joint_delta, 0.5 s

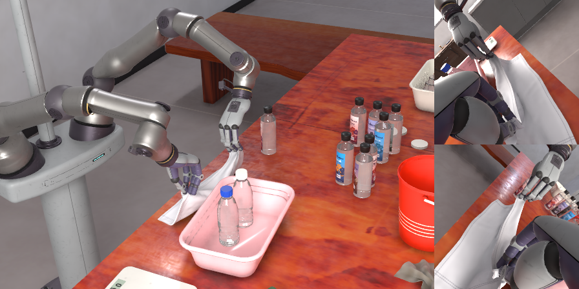R joints -18 65 42 17 69 -84, 622 15 111, 7 0 -100, -9 100 -1, 0, tips 16 51 133, 23 61 138, 6 60 137, -12 55 134. L joints 8 41 70 20 60 -98, 574 283 114, 9 2 -100, -22 98 0, 0, tips 17 -50 134, 23 -64 139, 6 -59 137, -12 -56 134. Camera 1712 -996 1096, -60 63 -49, 75 66 -6

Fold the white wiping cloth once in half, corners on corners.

R508513522507480468500t505527485i498477489m500488494r500500500 L510512531510463473500t504472485i498525489m500511494r500500500
